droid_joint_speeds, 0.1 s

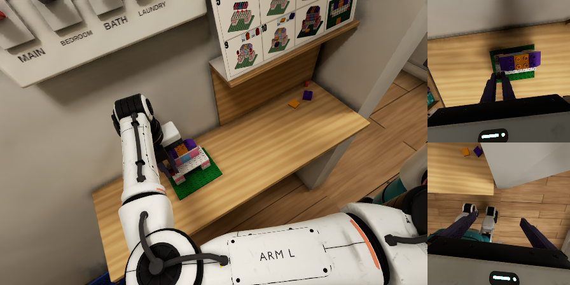R joints 118 52 -79 125 -56 106 -100, 299 -197 282, 0 0 -100, 0 -100 0, 128. L joints 93 77 -94 83 91 -89 13, 437 529 88, 0 0 -100, 13 -99 0, 14. Torso joints 286. Base. Camera 81 463 652, 56 -13 -82, -39 -91 -13

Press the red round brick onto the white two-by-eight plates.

[0.00, 0.00, 0.00, 0.00, 0.00, 0.00, 0.00, 0.00, -0.08, 0.02, -0.02, 0.05, -0.01, 0.11, 0.03, 1.00, 0.000, 0.000, 0.000, 0.00]
